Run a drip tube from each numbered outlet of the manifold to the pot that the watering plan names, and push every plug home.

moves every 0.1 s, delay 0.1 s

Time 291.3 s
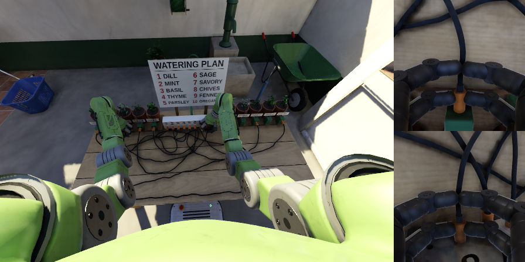C558 R511680365470595492405470496000t519492632i518507631m482511630r482489630e539632295 L383680356501600494400500492000t518509630i518495632m482489629r482512630e420620293

L501498496
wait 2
Rt499520483i500471474m500473479r500527479 L502499497t501481487i500529474m500526480r500473480
Rt499511490i500482485m500483488r500518488 Lt501490493i500517485m500517489r500482489
Rt500497497i500501496m500498498r500502498 Lt500502499i500498496m500501498r500497498
Rt500490499i500511499m500506501r500494501 Lt500509501i500488499m500493501r500505501
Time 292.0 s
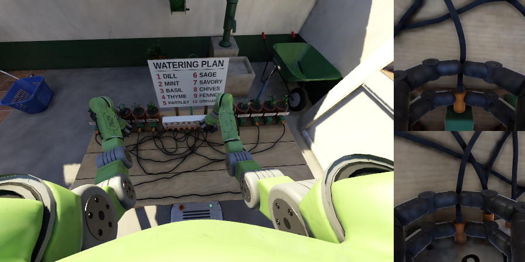C558 R511680364470595492405470496000t519492632i518507631m482511630r482489630e539632293 L383680356501600493400500492000t518509630i518494632m482489630r482512630e420620291

Rt500489500i500513500m500507501r500493501 Lt500510501i500487499m500492501r500506501
Rm500507501r500492501 Li500488500m500492501r500506500
Rt500498500i500505500m500504500r500496500 Lt500502500i500495500m500496500r500504500
Ri500501500m500501500r500499500 Li500499500m500499500r500501500
R502497500i500499500m500499500 L500495499m500501500
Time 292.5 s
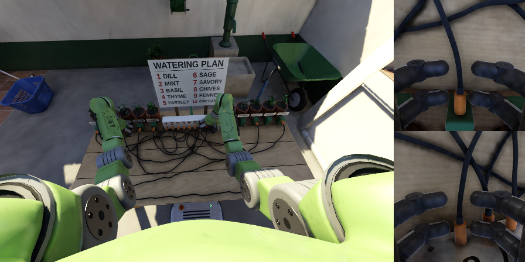C558 R511680364470595492405470496022t519481631i518519631m482519631r482481631e539633294 L383680356501600493400500492022t518519631i518481630m482481630r482519630e420620292

R504489500r500501500 L500486499r500499500
R506482498501501500500 L500479496501498500500
R506480493503504499500 L500478488503494501500
R506483486504507498500 L500483478506490501500
R505487479505509497500 L499488468507488501500
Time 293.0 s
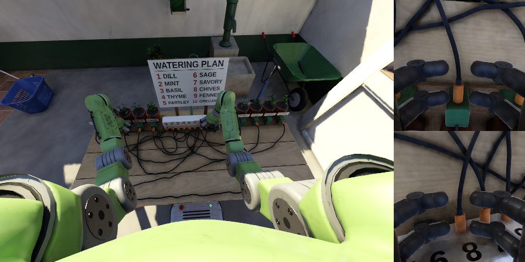C558 R513674363470595494405470498020t519482630i518518630m482518631r482482631e540633292 L383674353500600495401500489021t518518630i518482630m482482630r482518630e420620289

R505491475506510496500 L497492463506486501500
R504495474505511496500 L496496465504485501500
R505498478503512497500 L495500469502485501500
R506500482501512497500 L494501472501484501500
R506501485499512497500 L493500474500484500500
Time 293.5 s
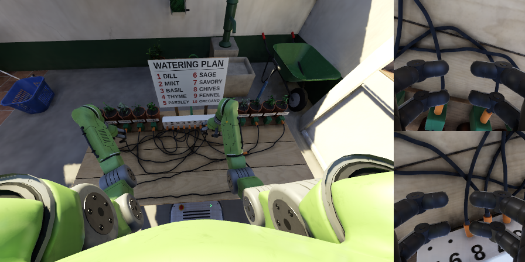C558 R515670353477597509404476515020t519482630i518518631m482518631r482482631e541640276 L380670337498600505407500463021t518518630i518482630m482482630r482518630e425629273

R507502486498513498500 L493500473500484500500
R508502486498513498500 L492501473500484501500
R509501486498513498500 L491502474500484501500
R508501486498513497500 L490502474500484500500
R508502487498514497500 L491502474500484500500
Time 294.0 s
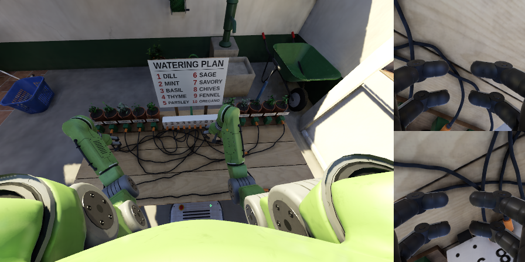C558 R519671346483598511409480535020t519482630i518518631m482518631r482482631e541642270 L376671325495600505420499440021t518518630i518482630m482482630r482518630e427632266

R508502489498513498500 L490502475500484501500
R509502489498513498500 L490503475500484501500
R509503489499513498500 L490503475500484501500
R508504489499513497500 L492503474500484501500
R508504489498513498500 L492503473500484500500
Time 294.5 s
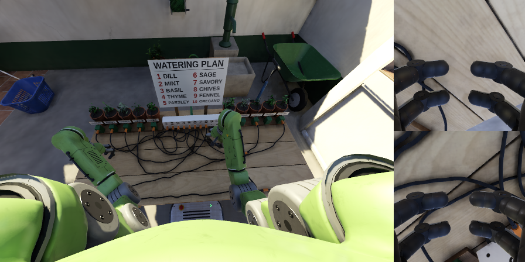C558 R523673340490599512420485558020t519482630i518518630m482518631r482482631e542643263 L370673311493600504443500418021t518518630i518482630m482482630r482518630e429635258

R507504489498513498500 L492502474500485500500
R507504489498513498500 L493503474500485499500
R507504489497513499500 L494504474499484498500
R507505488497513500500 L494506474499484498500
R507506488497513500500 L494507474499484498500
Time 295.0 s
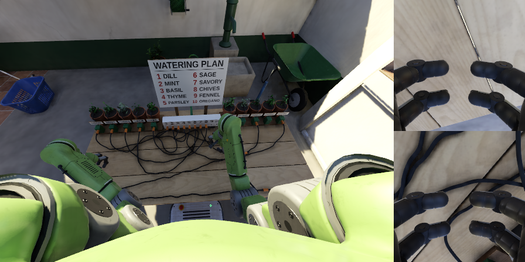C558 R527674335495599510434490574020t519482630i518518630m482518631r482482631e543644260 L367674299494600503465500406021t518518630i518482630m482482630r482518630e430636255

R507507488496513500500 L494508474500484498500
R507507489496513500500 L494508474500484498500
R507508489496513500500 L494509474499485499500
R507508489497513500500 L495510474499485499500
R506509490497513500500 L495509474499485498500
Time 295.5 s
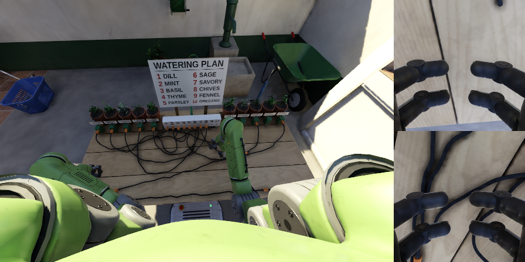C558 R530679329497600503455496589020t519482630i518518630m482518631r482482631e544644256 L363679285497600501496500400021t518518630i518482630m482482630r482518630e431638251

R505509491497511500500 L496508476499486498500
R505507492497509500500 L497507480499488499500
R504505493498507500500 L499506485500491499500
R503504495499506500500 L499503490500494500500
L500501494
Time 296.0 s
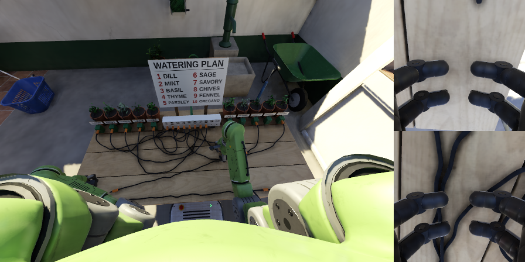C558 R532682325497600500470499595020t519482630i518518630m482518631r482482631e544645254 L362683275500600500516500401021t518518630i518482630m482482630r482518630e432639249

hold
hold
L501499500
B500497501
B500487501
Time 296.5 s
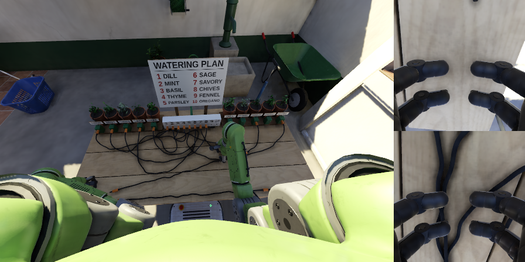C558 R532683325497600500473500596020t519482630i518518630m482518631r482482631e544645253 L361684274499600500518500402021t518518630i518482630m482482630r482518630e432639249

B500472500
R505500499500500501500 B500457500
B500448500
R506501500 B500445500
B500450500
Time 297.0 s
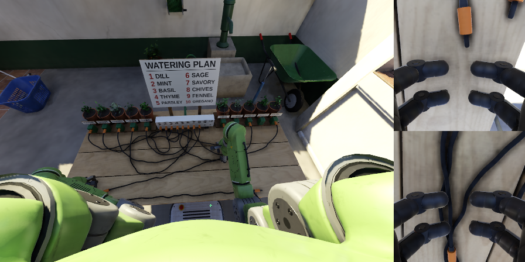C558 R534683325497600499473500596020t519482630i518518631m482518631r482482631e548645253 L363683274499600499518500402021t518518630i518482630m482482630r482518630e436639249

B500462500
B500478500
hold
hold
hold
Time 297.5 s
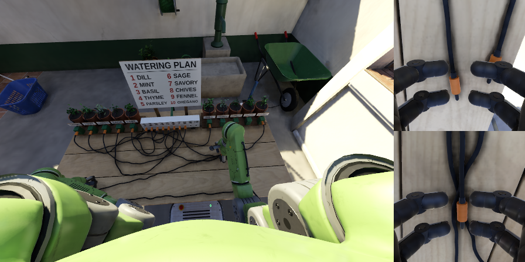C558 R531683325497600499473500596020t519482630i518518630m482518631r482482631e542645253 L360683274499600499518500402021t518518630i518482630m482482630r482518630e430639249

hold
hold
hold
hold
hold
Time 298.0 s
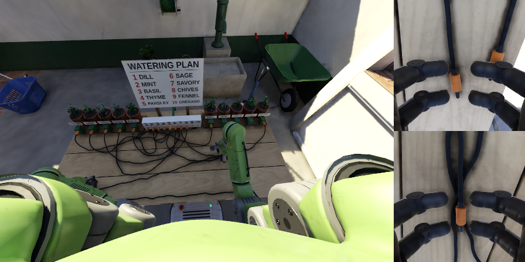C558 R532683325497600499473500596020t519482630i518518630m482518631r482482631e544645253 L361683274499600499518500402021t518518630i518482630m482482630r482518630e431639249

hold
hold
R499501499 L501500500500499500500
R499503500500500501500 L502500502500498500500
R498505500499500502500 L502502503499497499500
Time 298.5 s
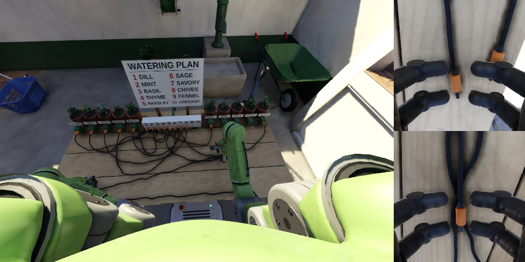C558 R533683325497600499473500596020t519482630i518518630m482518631r482482631e545645253 L362684274500600499519500402021t518518630i518482630m482482630r482518630e432639249

R497506500 L501505503499496498500
R497506500500500502500 L500507502499495498500
R499507499 L500508501499496499500
R501507499 L501510500499497500500
R501507499 L501511499500498500500
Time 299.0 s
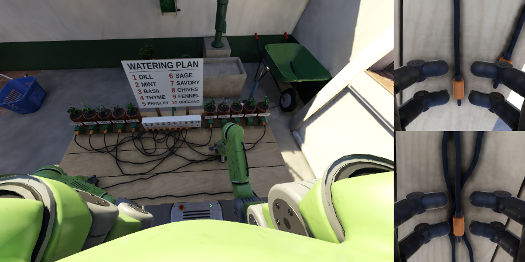C558 R531686325494600499473500596020t519482630i518518631m482518631r482482631e544645253 L362687275502600498525497403021t518518630i518482630m482482630r482518630e431640250

R501505499 L501509499
R501503499 L500506499
R501501499500500500500
hold
hold
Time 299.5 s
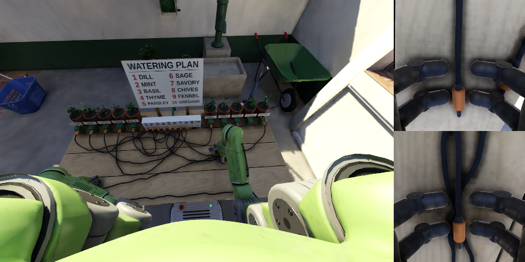C558 R531689325494600498473500596020t519482630i518518631m482518631r482482631e544646252 L361691275503600497527497404021t518518630i518482630m482482630r482518630e431641250

hold
hold
hold
L502500499
R501500499
hold
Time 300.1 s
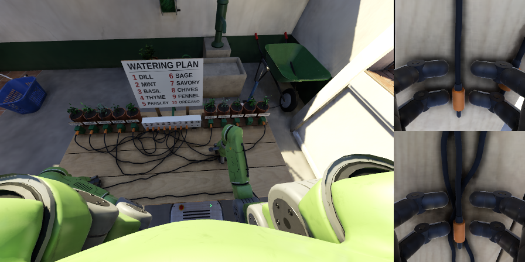C558 R531689325494600498473500596020t519482630i518518630m482518631r482482631e544646252 L362691275502600497527497404021t518518630i518482630m482482630r482518630e431641250

hold
R501499499
Rt500504500i500495500m500495500r500505500 Lt500495500i500505500m500505500r500495500
hold
Rt500504500i500495500m500495500r500505500 Lr500495500
Rt500503500i500495500m500495500r500505500 Lt500497500i500505500m500505500r500495500
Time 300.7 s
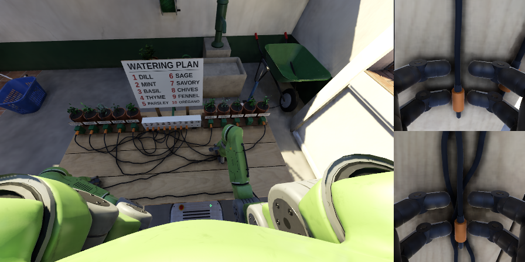C558 R531689325494600498473500596013t519485630i518514631m482515631r482485631e544646252 L362691275502600497527497404013t518514630i518485630m482486630r482515630e431641250

Rt500503500i500495500m500501500r500506499 Lt500497500i500505500m500500501r500498500
Rt500503500i500495500m500501500r500506499 Lt500497500i500505500m500499500r500501500
Rt500503500i500495500r500507499 Lt500497500i500505500m500499499
Rt500504500i500495500r500507499 Lt500496500i500505500m500500499
Rt500504500i500495499r500507498 Lt500496500i500505500
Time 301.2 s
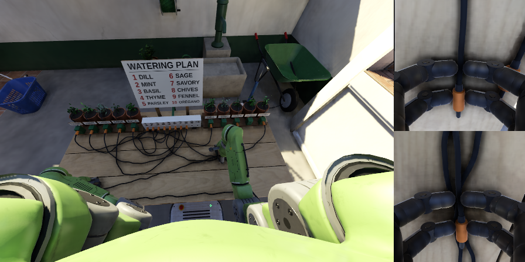C558 R531689325494600498473500596003t519489630i518509631m482515631r482488632e544646252 L362691275502600497527497404004t518510631i518491631m482486631r482514631e431641250

Rt500504500i500494499r500502498 Lt500496500i500506500
Rt500504500i500496499 Lt500495499i500504499
Rt500505499i500498499 Lt500492494i500513491m500511494r500488494
Rt500504496i500491494m500492496r500510494 Lt500484487i500524481m500523485r500477485
Rt500512490i500479485m500481488r500522486 Lt500479481i500531471m500529477r500471477
